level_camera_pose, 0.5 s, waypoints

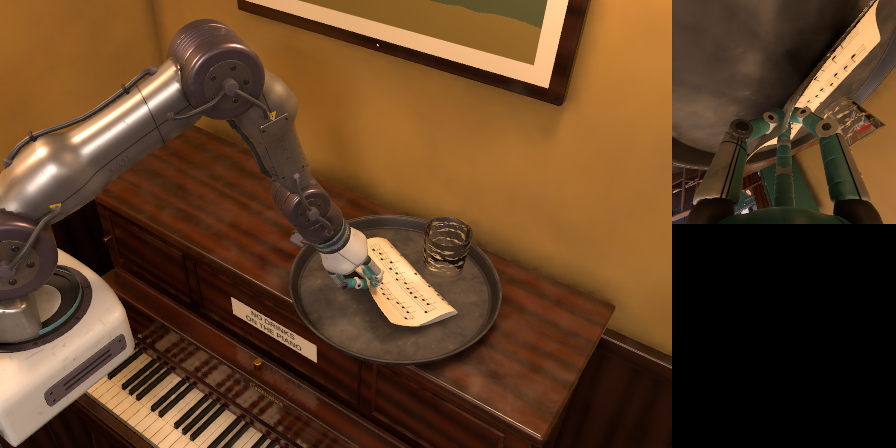R 56 721 758, 44 87 23, 76 -49 42, 3, tips 0 -7 123, 8 5 123, -8 5 124. Camera 1892, 0 63 78, 100 -1 0
R514680440544587523576451542003t500500500i500500500m500500500

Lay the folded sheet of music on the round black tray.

R513683439515599507587483547001t500503498i499499500m501500500
